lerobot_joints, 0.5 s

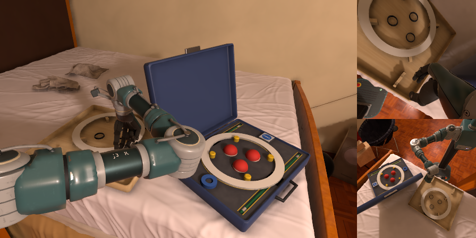R joints 71 59 -68 105 81 -99 58, 459 -234 115, -59 13 -80, 77 -23 -60, 31, tips 15 24 124, 24 70 126, 6 70 125, -10 40 66, -22 39 60. Torso joints 578. Base. Camera -179 -452 648, 85 2 -53, 5 -100 4
{"j1.pos": 71.2, "j2.pos": 59.4, "j3.pos": -68.2, "j4.pos": 104.8, "j5.pos": 80.7, "j6.pos": -99.3, "j7.pos": 57.8, "grip.pos": 32, "thumb_x.pos": 15.1, "thumb_y.pos": 23.8, "thumb_z.pos": 124.4, "index_x.pos": 24.0, "index_y.pos": 69.9, "index_z.pos": 125.8, "middle_x.pos": 6.2, "middle_y.pos": 69.7, "middle_z.pos": 125.4, "ring_x.pos": -9.6, "ring_y.pos": 39.9, "ring_z.pos": 66.2, "little_x.pos": -21.6, "little_y.pos": 38.6, "little_z.pos": 59.6, "t1.pos": 577.7, "forward.pos": 0.0, "left.pos": 0.0, "turn_left.pos": 0.0}

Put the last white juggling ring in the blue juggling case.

{"j1.pos": 75.9, "j2.pos": 36.8, "j3.pos": -72.6, "j4.pos": 82.7, "j5.pos": 80.2, "j6.pos": -100.3, "j7.pos": 47.4, "grip.pos": 32, "thumb_x.pos": 15.4, "thumb_y.pos": 24.3, "thumb_z.pos": 124.4, "index_x.pos": 24.0, "index_y.pos": 69.8, "index_z.pos": 125.8, "middle_x.pos": 6.2, "middle_y.pos": 69.5, "middle_z.pos": 125.3, "ring_x.pos": -9.6, "ring_y.pos": 40.0, "ring_z.pos": 65.9, "little_x.pos": -21.4, "little_y.pos": 39.1, "little_z.pos": 59.5, "t1.pos": 577.2, "forward.pos": 0.0, "left.pos": 0.0, "turn_left.pos": 0.0}
